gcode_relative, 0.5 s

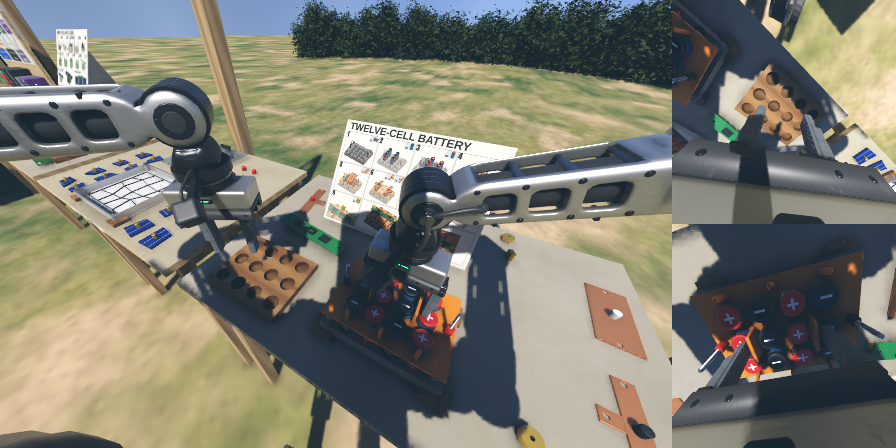R 366 -44 97, 0 0 -100, 32 95 0, 100. L 350 240 182, 0 0 -100, -19 98 0, 50. Base. Head 12 41. Camera 123 17 460, 74 16 -65, 21 -98 0

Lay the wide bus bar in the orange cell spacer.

T1 G91 G1 X1.3 Y-5.8 Z25.7 A0.0 B0.0 C-1.0 S99.3
